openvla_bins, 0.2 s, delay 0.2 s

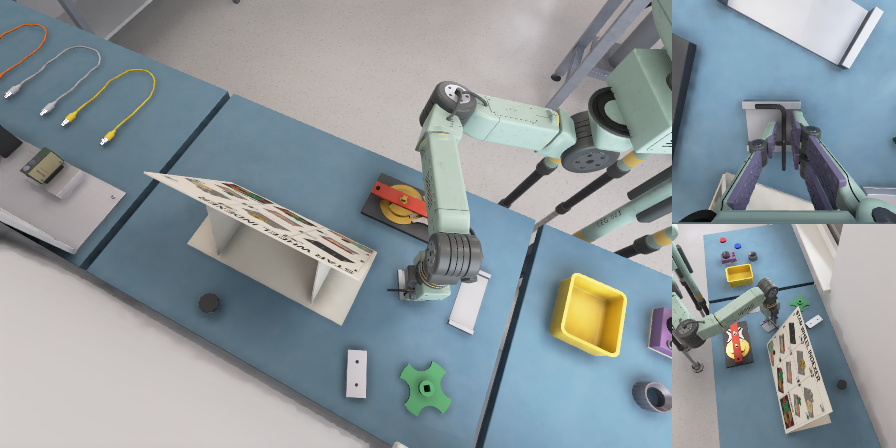R 180 148 758, -2 40 92, -2 92 -40, 17. Base. Camera 776, 2 -40 -92

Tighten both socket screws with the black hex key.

128 128 129 128 128 128 37 128 128 128
